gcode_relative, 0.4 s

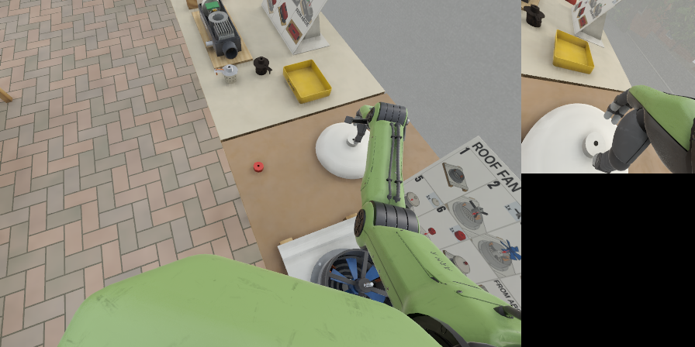R 676 -158 111, 0 0 -100, 100 -1 0, 58, tips 14 11 124, 24 83 125, 6 83 125, -10 40 66. Base. Camera 111 16 781, 44 12 -89, 26 -96 0

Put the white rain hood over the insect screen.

G91 G1 X0.1 Y-0.1 Z-9.0 A0.0 B0.0 C0.0 S57.7
